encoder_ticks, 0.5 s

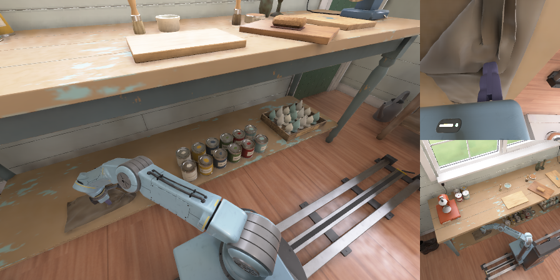R joints -34 81 25 49 -48 66 -71, 560 467 217, -1 -1 -100, -94 -34 1, 0. Torso joints 25. Base. Camera 13 149 1016, 64 -31 -70, -43 -90 0
1659,2969,2327,2600,1503,2795,1236,0,25,0,0,2048

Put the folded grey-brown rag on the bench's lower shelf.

1662,2952,2327,2620,1507,2791,1244,0,24,0,0,2048
